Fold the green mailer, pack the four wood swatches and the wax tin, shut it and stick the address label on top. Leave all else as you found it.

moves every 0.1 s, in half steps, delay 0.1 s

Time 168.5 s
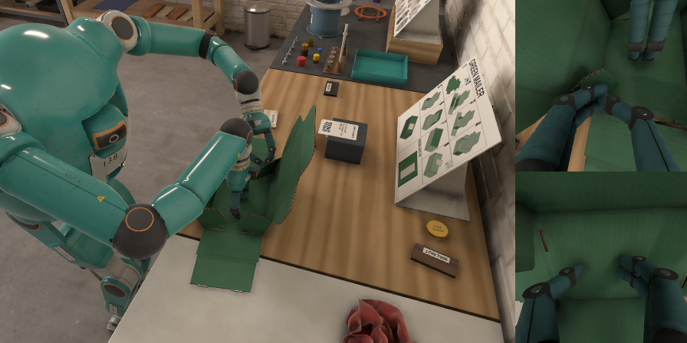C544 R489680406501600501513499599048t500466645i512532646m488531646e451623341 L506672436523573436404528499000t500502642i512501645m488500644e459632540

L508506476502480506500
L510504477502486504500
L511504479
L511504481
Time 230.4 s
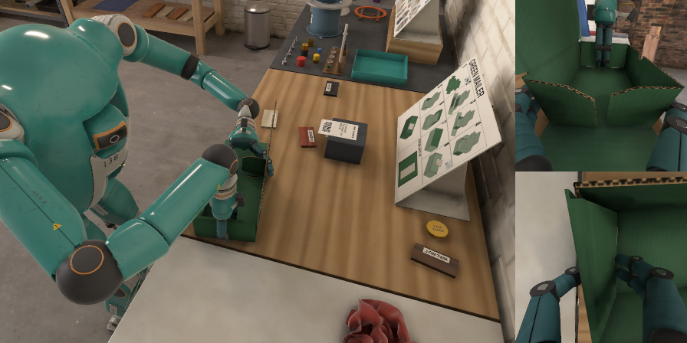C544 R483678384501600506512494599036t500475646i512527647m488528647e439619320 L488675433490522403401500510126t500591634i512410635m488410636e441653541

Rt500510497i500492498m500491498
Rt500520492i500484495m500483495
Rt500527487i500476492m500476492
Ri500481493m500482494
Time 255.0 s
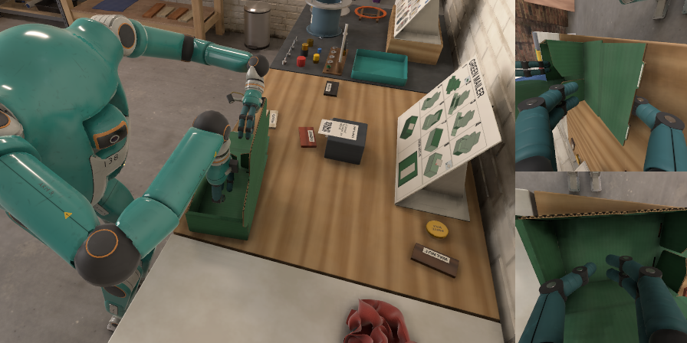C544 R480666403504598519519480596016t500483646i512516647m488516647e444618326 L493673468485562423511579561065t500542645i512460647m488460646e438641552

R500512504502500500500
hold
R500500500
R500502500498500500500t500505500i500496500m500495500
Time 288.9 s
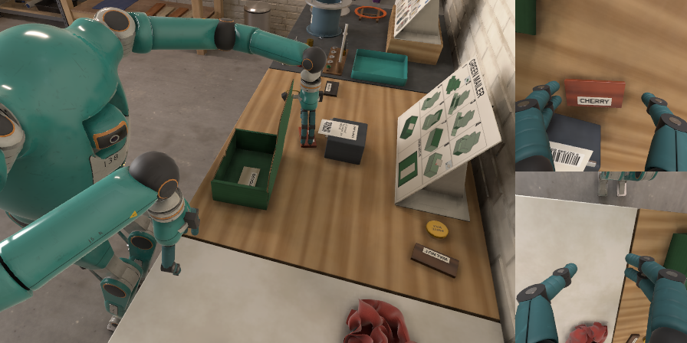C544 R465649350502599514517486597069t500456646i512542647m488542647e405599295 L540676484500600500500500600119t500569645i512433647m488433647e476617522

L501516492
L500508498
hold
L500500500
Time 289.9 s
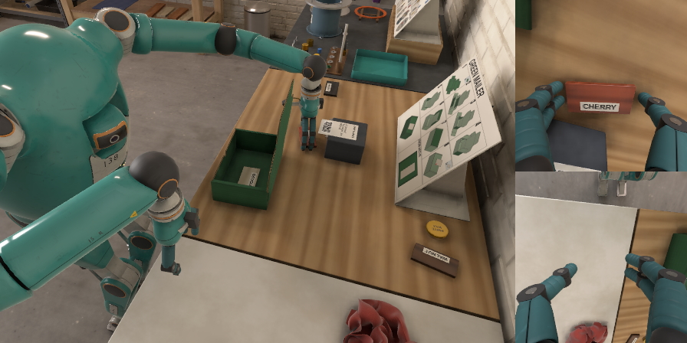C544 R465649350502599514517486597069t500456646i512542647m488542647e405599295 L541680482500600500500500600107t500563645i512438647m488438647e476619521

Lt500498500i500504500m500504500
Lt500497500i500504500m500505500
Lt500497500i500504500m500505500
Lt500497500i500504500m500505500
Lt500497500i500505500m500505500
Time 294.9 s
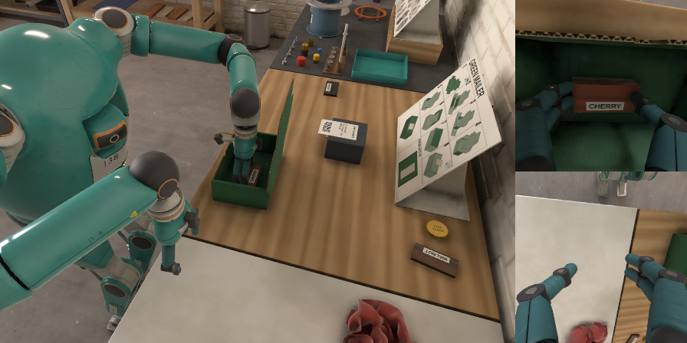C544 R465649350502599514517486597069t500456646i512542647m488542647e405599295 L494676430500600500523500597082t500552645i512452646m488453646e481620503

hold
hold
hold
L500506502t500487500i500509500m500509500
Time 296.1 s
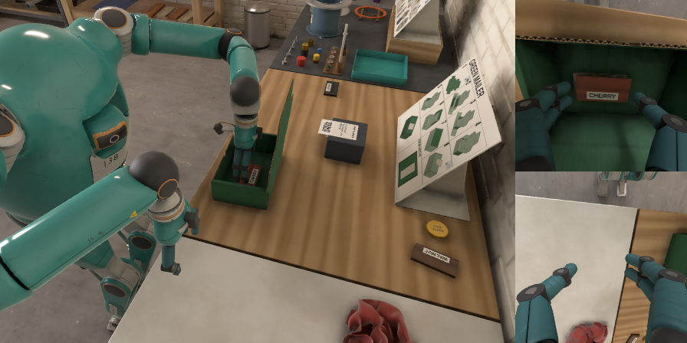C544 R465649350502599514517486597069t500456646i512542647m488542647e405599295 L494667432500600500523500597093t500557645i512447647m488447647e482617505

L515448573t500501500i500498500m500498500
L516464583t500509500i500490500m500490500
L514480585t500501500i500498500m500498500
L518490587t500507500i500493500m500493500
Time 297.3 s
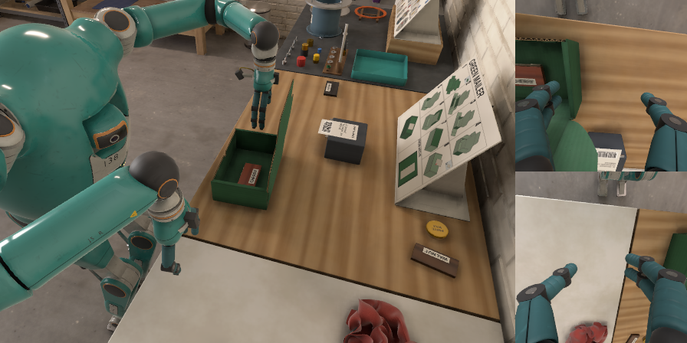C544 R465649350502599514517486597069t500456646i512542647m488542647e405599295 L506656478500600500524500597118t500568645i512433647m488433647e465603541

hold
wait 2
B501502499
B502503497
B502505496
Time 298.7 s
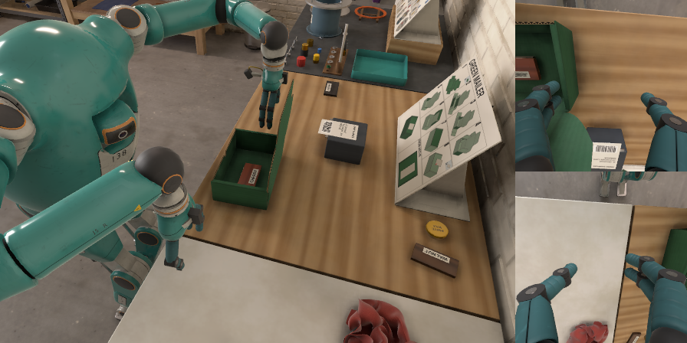C544 R466649353503599514521486597069t500456646i512542647m488542647e405599300 L512656479500600500528500596118t500568645i512433647m488433647e474603543

B504509492
B505509493
B505508494
B504507494
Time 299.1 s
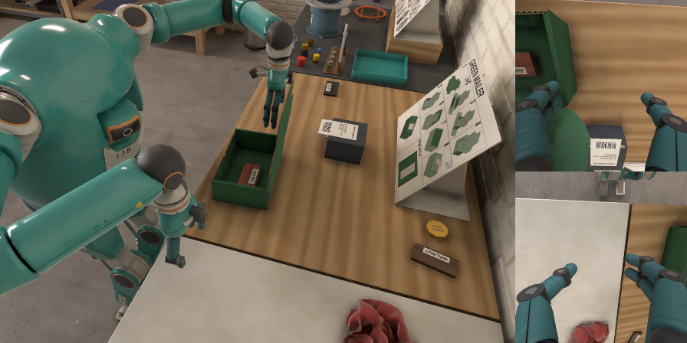C544 R467649354503599514523486596069t500456646i512542647m488542647e405599303 L516656479500600500530500595118t500568645i512433647m488433647e479603544

B503507495
B503506495
B502505496
B502503497
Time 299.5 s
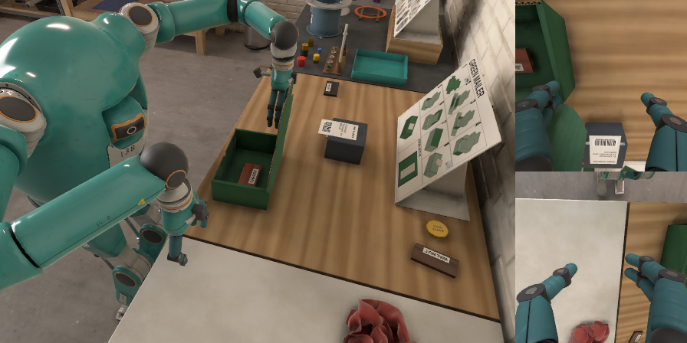C544 R468649355504599514525486596069t500456646i512542647m488542647e405599305 L519656480500600500531500595118t500568645i512433647m488433647e483603545

B501502499
hold
hold
B500500499
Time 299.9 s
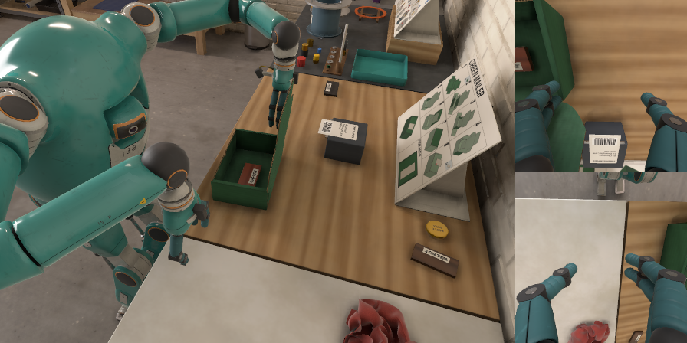C544 R468649356504599514525486596069t500456646i512542647m488542647e405599305 L519656480500600500532500595118t500568645i512433647m488433647e484603546

B501501499
hold
B501502499
B501502498
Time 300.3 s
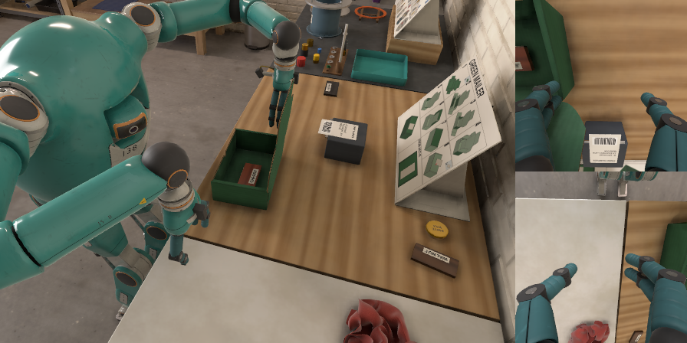C544 R468649356504599514525486596069t500456646i512542647m488542647e405599306 L520656480500600500532500595118t500568645i512433647m488433647e484603546

B501502498
B501502498
B501503498
B501503498
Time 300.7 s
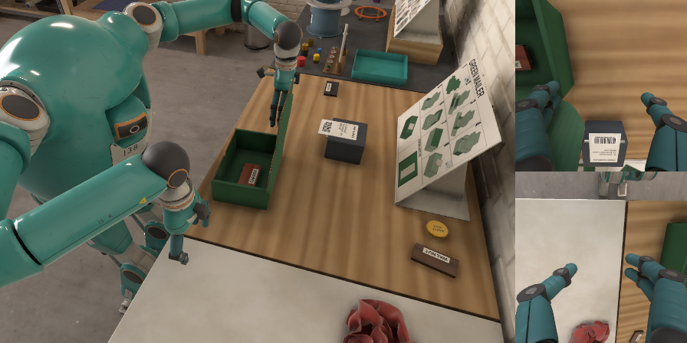C544 R468649356504599514526486596069t500456646i512542647m488542647e405599306 L521656480500600500533500595118t500568645i512433647m488433647e486603546

B502503497
B502504497
B502504497
B502504497
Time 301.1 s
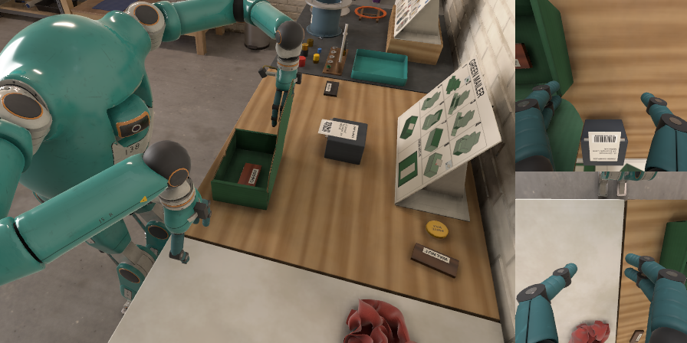C544 R469649356504599514527486595069t500456646i512542647m488542647e405599307 L522656480500600500533500594118t500568645i512433647m488433647e488603546

B502504497
B502504497
B502504496
B502504496
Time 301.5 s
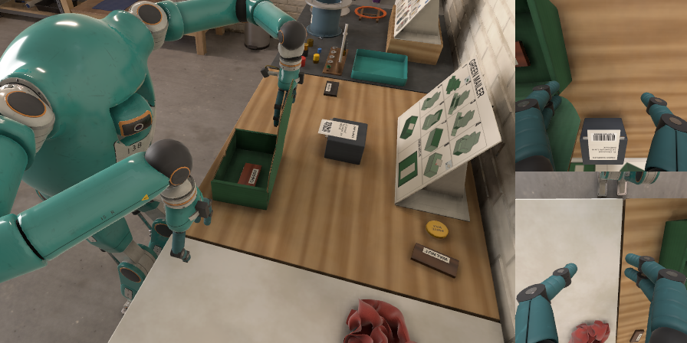C544 R469649357504599514527486595069t500456646i512542647m488542647e405599309 L524656480500600500534500594118t500568645i512433647m488433647e490603547

B502505496
B503505496
B503505496
B503505496
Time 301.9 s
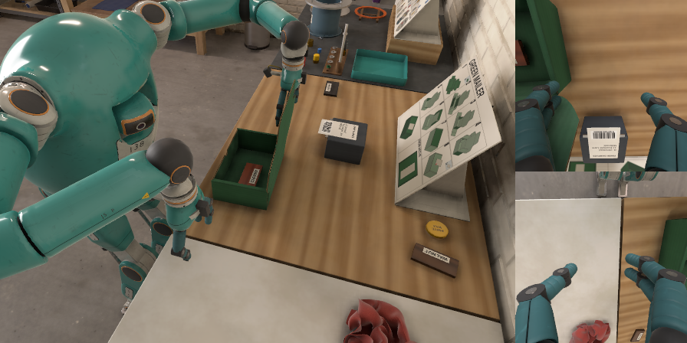C544 R470649358504599514529486595069t500456646i512542647m488542647e404599310 L526656480500600500535500594118t500568645i512433647m488433647e493603547

B502505496
B502505496
B502505496
B503505496
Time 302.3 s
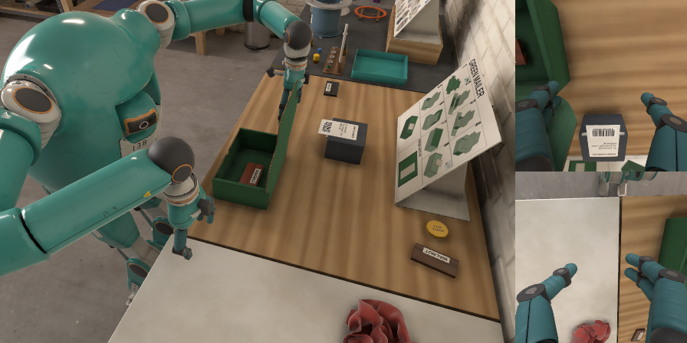C544 R470649359504599514530486594069t500456646i512542647m488542647e404599312 L528656480500600500537500593118t500568645i512433647m488433647e495603548

B503505496
B502504497
B502504497
B502504496
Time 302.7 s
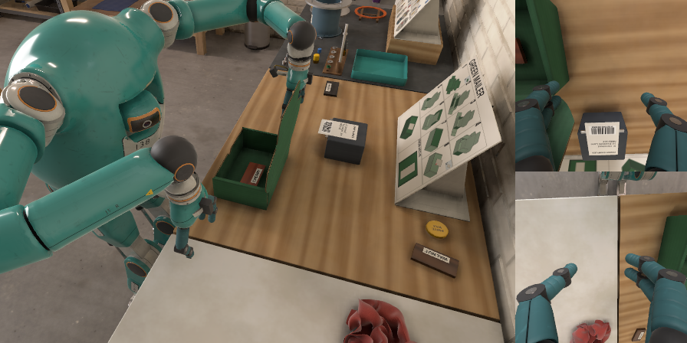C544 R471649359504599514531486594069t500456646i512542647m488542647e405599313 L530656480500600500538500593118t500568645i512433647m488433647e498603548

B502505496
B502505497
B502504497
B502503497
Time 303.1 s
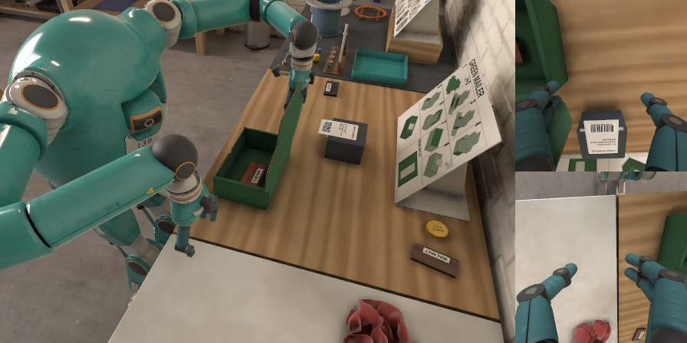C544 R472649360504599513532486594069t500456646i512542647m488542647e405599314 L531656480500600500539500592118t500568645i512433647m488433647e501603549

B502503497
B502503497
B502503498
B501503498
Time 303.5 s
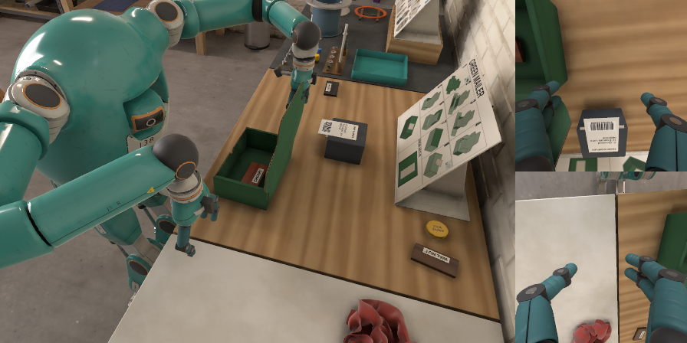C544 R472649360505599513533486593069t500456646i512542647m488542647e405599315 L533656480500600500539500592118t500568645i512433647m488433647e503603549

B501503498
R500500500
B501502499
B501502498
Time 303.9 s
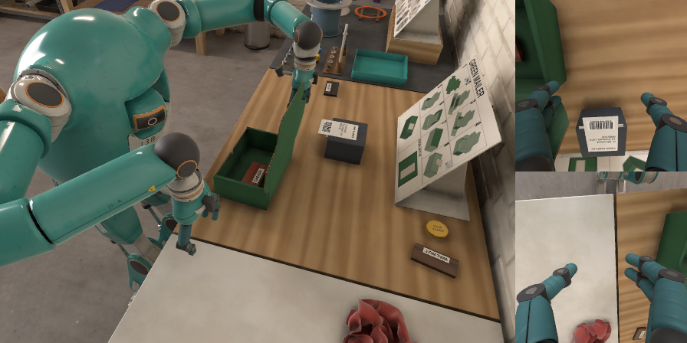C544 R472649361505599513533486593069t500456646i512542647m488542647e405599316 L534656480500600500540500592118t500568645i512433647m488433647e504603549

hold
hold
hold
hold
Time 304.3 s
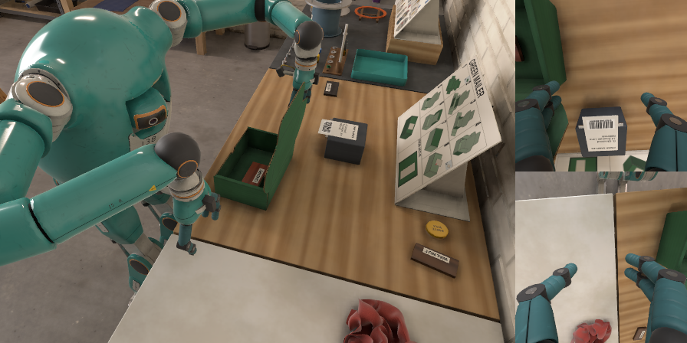C544 R472649361505599513533486593069t500456646i512542647m488542647e405599317 L534656480500600500540500592118t500568645i512433647m488433647e505603549

B501502498
B502505497
B503505496
hold
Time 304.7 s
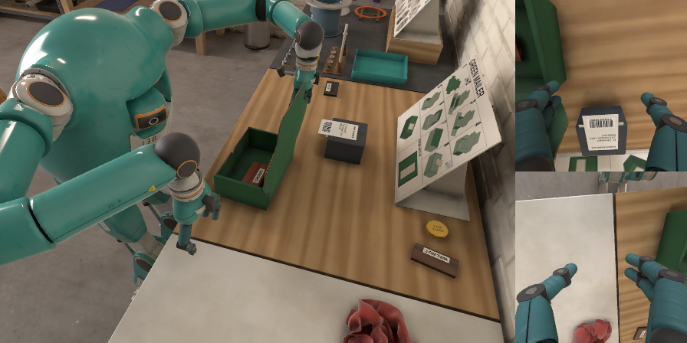C544 R473649361505599513534486593069t500456646i512542647m488542647e405599317 L535656480500600500541500591118t500568645i512433647m488433647e506603549

hold
hold
hold
hold
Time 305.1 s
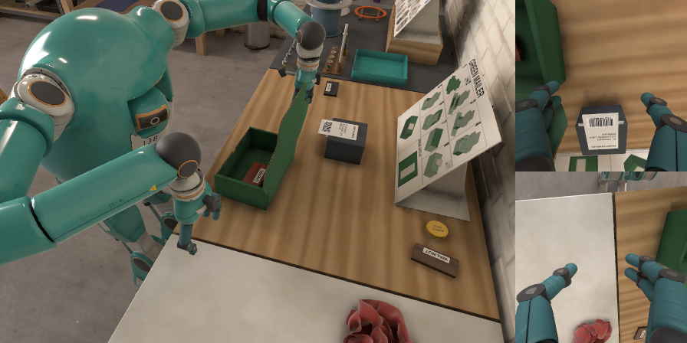C544 R473649361505599513534486593069t500456646i512542647m488542647e405599318 L536656480500600500541500591118t500568645i512433647m488433647e507603549

hold
hold
hold
L499500512
L496500524
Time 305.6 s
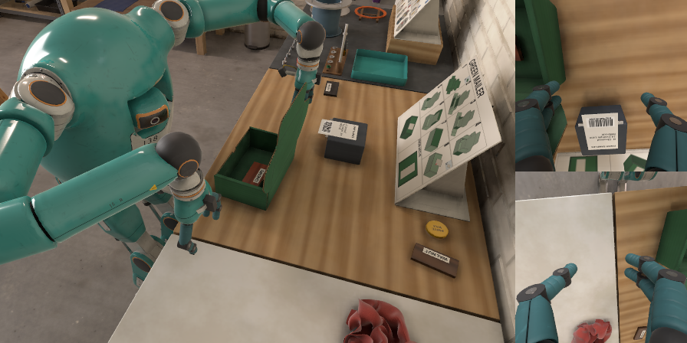C544 R473649361505599513534486593069t500456646i512542647m488542647e405599318 L536656480500600500541500591118t500568645i512433647m488433647e507603549

L495500540
L499502552500498500500
L508504567500496500500
L517504579500492500500t500501500
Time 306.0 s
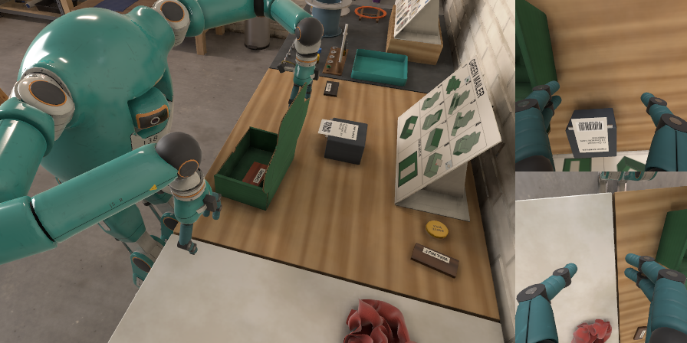C544 R473649361505599513534486593069t500456646i512542647m488542647e405599318 L535656488500600500540500591118t500568645i512433647m488433647e503601555

L520504588500490500500
L524506590500490500500
L528508588500490500500
L532510588500490500500i500499500m500499500
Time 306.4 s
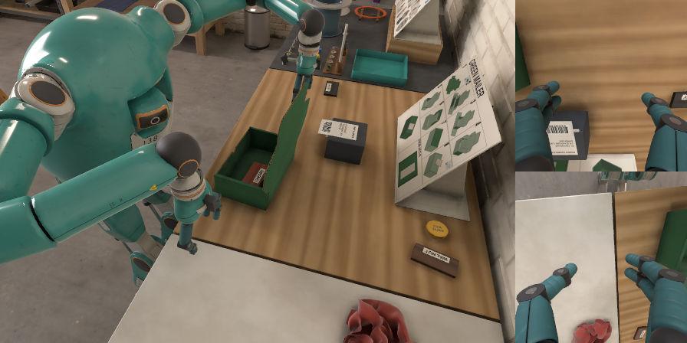C544 R473649361505599513534486593069t500456646i512542647m488542647e405599318 L540657506500600500534500594119t500569645i512433647m488433647e494596565

L534512588502490500500
L534514586502490500500
L535514582
L537512581500496500500
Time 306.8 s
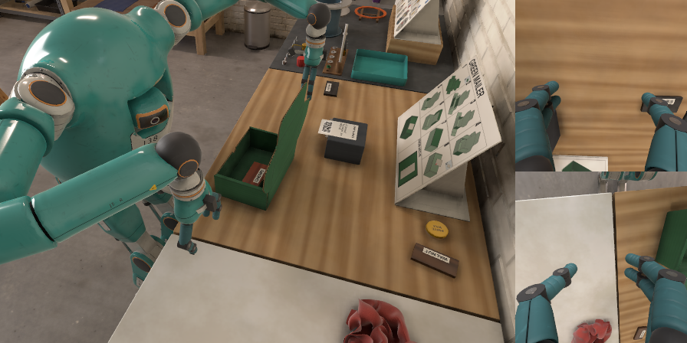C544 R473649361505599513534486593069t500456646i512542647m488542647e405599318 L547660525500600500527500596120t500569645i512432647m488432647e488592570

L541512575
L547516569
L556522564e521522485
L560526560
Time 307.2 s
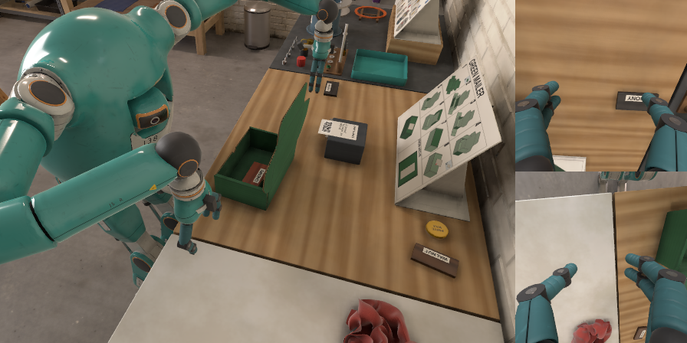C544 R473649361505599513534486593069t500456646i512542647m488542647e405599318 L556663541500600500526500597120t500569645i512432647m488432647e488594570

L557524550
L549520541
L538518533
L528514524
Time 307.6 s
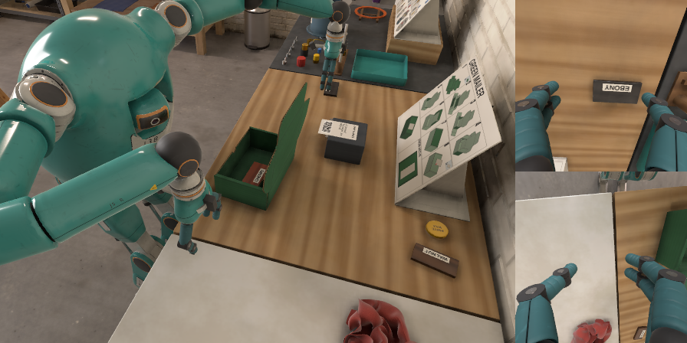C544 R473649361505599513534486593069t500456646i512542647m488542647e405599317 L568668552499600500526501597120t500569645i512432647m488432647e495601565

L515508513
hold
hold
L500500500
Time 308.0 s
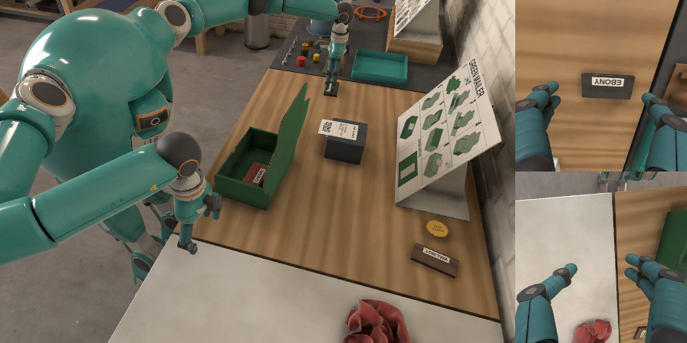C544 R473649361505599513534486593069t500456646i512542647m488542647e405599317 L572670555500600500526500597120t500569645i512432647m488432647e498604562

L502502502
L506510506
L507520509
L507532509
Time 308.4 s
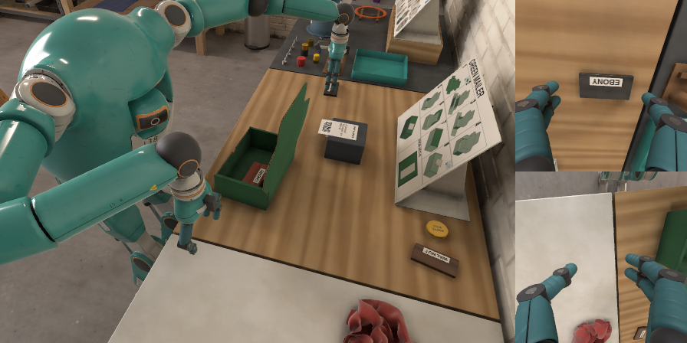C544 R473649361505599513534486593069t500456646i512542647m488542647e405599317 L573671556500600500526500597120t500569645i512432647m488432647e498604561

L503538508t500499500
L502536504i500501500m500501500
L502530502
L502520502
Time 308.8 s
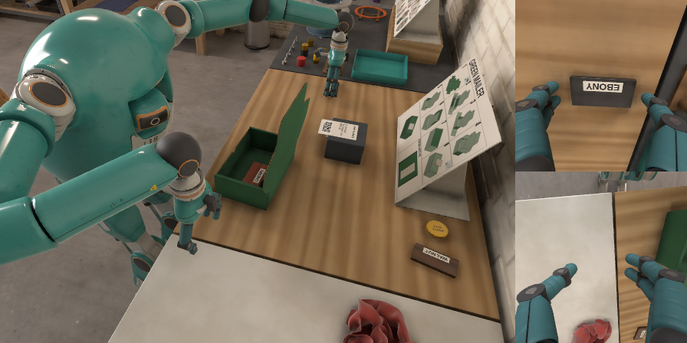C544 R473649361505599513534486593069t500456646i512542647m488542647e405599317 L573679558500600500526500597119t500568645i512432647m488432647e499608560

L500512500
hold
hold
Lt500496500i500504500m500504500
Lt500495500i500505500
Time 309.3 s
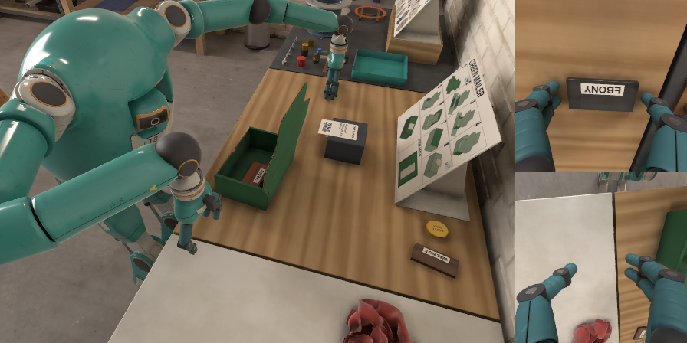C544 R473649361505599513534486593069t500456646i512542647m488542647e405599317 L573681558500600500526500597118t500568645i512433647m488433647e500610559

Lm500505500
Lt500497500i500505500m500505500
Li500505500m500505500
Lt500498500i500505500m500505500
Lt500498500i500505500m500505500
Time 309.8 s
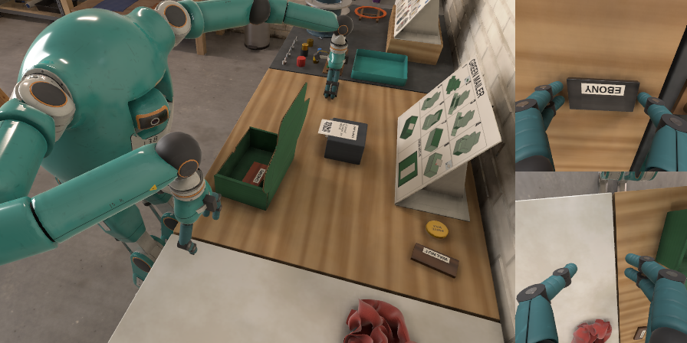C544 R473649361505599513534486593069t500456646i512542647m488542647e405599317 L573681558500600500526500597105t500562645i512440646m488439646e500610559

Lt500497500i500506500m500505500
L502500500t500497500i500506500m500506500
Lt500497500i500506500m500506500
Lt500502500i500501500m500506500
Lt500498501i500503501m500503501
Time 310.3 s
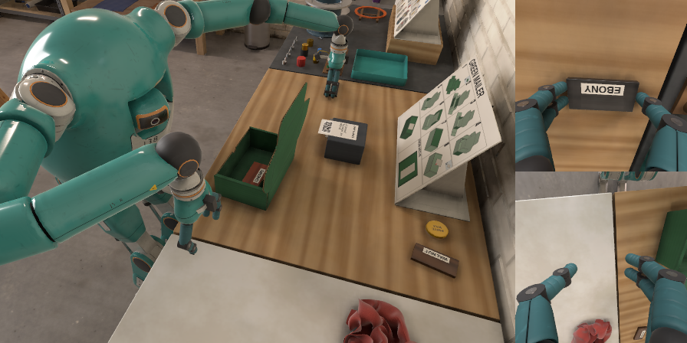C544 R473649361505599513534486593069t500456646i512542647m488542647e405599317 L574681558500600500526500597098t500559645i512445646m488444646e500610559

Lt500490501i500508501m500506501
Lt500482501i500512501m500510501
Lt500482501i500513501m500512501
L500500500i500514501m500513501
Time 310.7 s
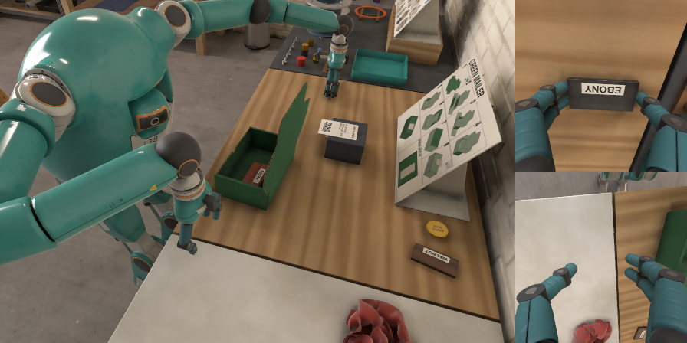C544 R473649361505599513534486593069t500456646i512542647m488542647e405599317 L574681558500600500526500597095t500558646i512446646m488446646e500610559

L496492496t500486501i500512501m500512501
L493484489t500488500i500510500m500510500
L489478481t500489501i500509500m500508500
L484480471t500490501i500508500m500507500
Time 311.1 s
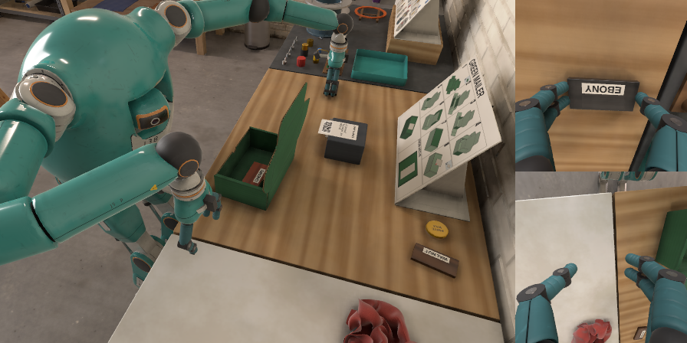C544 R473649361505599513534486593069t500456646i512542647m488542647e405599317 L573678556500600500526500597095t500559645i512447647m488447647e499608560

L473484458i500507500
L462490443t500490501m500506500
L444494432e474468526
L433494425t500491501
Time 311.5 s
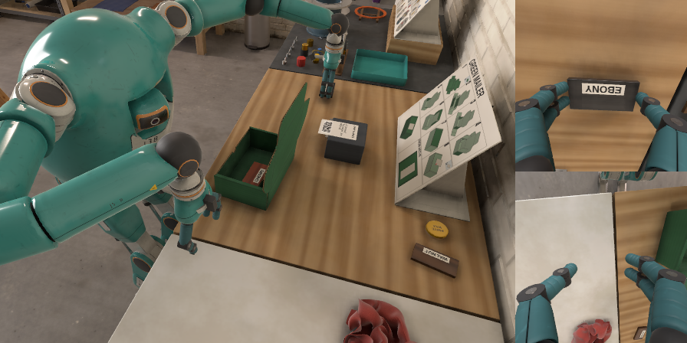C544 R473649361505599513534486593069t500456646i512542647m488542647e405599317 L566675546500600501526499597096t500559645i512447646m488446646e495604565

L438496436i500506501
L453500451
L463500459
L463498457m500506501
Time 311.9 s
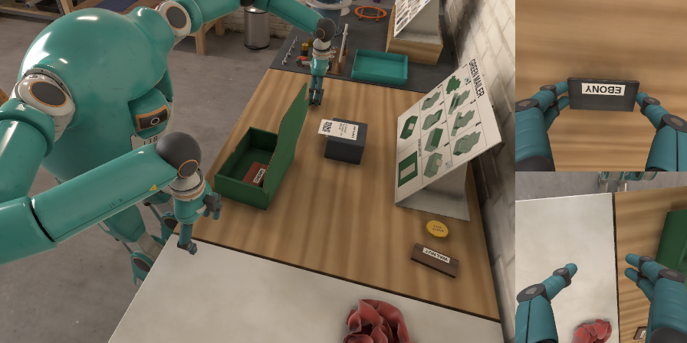C544 R473649361505599513534486593069t500456646i512542647m488542647e405599317 L554675534500600501526499597096t500559645i512446647m488446646e490599569

L454494441500502502500
L443492424500504502500
L437492416500508500500
L441494422500510500500
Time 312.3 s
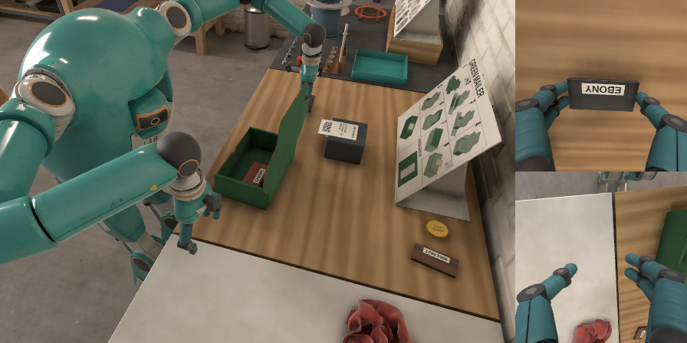C544 R473649361505599513534486593069t500456646i512542647m488542647e405599317 L543674520500600501528499596096t500559645i512446647m488446647e490597570

L461498449
hold
L500500498
hold
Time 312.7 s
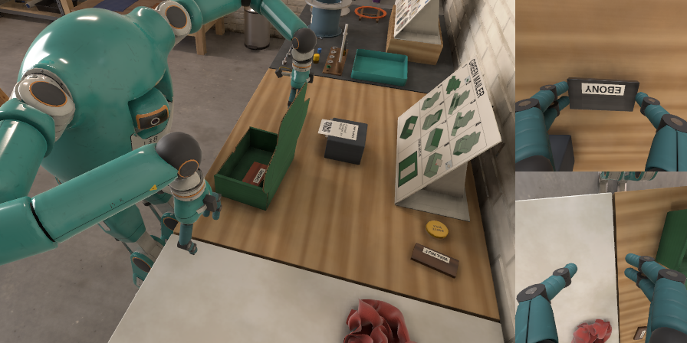C544 R473649361505599513534486593069t500456646i512542647m488542647e405599317 L536673511500600501531499595096t500559645i512446647m488446647e491598569

L496498494498502500500
L476492462498504500500
L455484427500508500500e523508480
L448476410500512500500
